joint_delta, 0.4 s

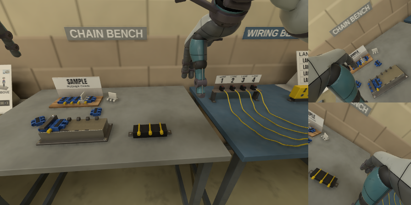R joints 145 49 -75 124 80 -97 72, 639 -124 1113, 0 0 -100, 100 0 0, 119, tips 21 -14 152, 30 130 154, 6 130 155. L joints 147 74 -67 117 89 -98 42, 607 375 1190, 0 0 -100, -100 0 0, 85, tips 22 14 152, 22 -130 153, 9 -54 95. Torso joints 275. Base. Camera 270 -2 1249, 87 -2 -49, -3 -100 0

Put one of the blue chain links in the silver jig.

R500499500499500500500500t500500500 L481510502490511532433493t500497501i500510502m500500499 B500500500
